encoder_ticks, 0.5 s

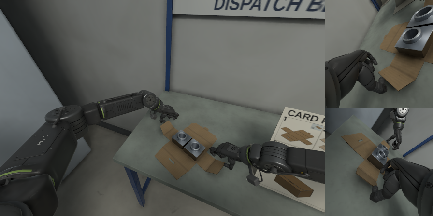R joints 104 54 -131 120 -113 18 -161, 450 -125 32, 6 9 -99, 51 85 11, 26, tips 13 12 90, 13 65 91, 5 37 62, -8 34 55, -18 33 50. L joints 73 39 -83 79 93 -45 -24, 608 123 34, 4 -6 -100, -56 83 -7, 25, tips 12 -13 90, 13 -66 91, 5 -37 62, -8 -34 55, -17 -33 50. Torso joints 704. Base. Camera 132 22 535, 74 22 -64, 28 -96 0
3231,2660,559,3412,760,2251,217,26,13,12,90,13,65,91,5,37,62,-8,34,55,-18,33,50,2874,2496,1108,2945,3105,1539,1774,25,12,-13,90,13,-66,91,5,-37,62,-8,-34,55,-17,-33,50,704,0,0,2048

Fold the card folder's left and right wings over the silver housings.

3213,2697,532,3420,719,2223,209,20,15,17,88,13,65,91,5,37,62,-8,34,55,-18,33,50,2844,2487,1126,2883,3140,1542,1696,23,20,-15,89,13,-66,91,5,-36,63,-8,-34,55,-17,-33,50,705,0,0,2048
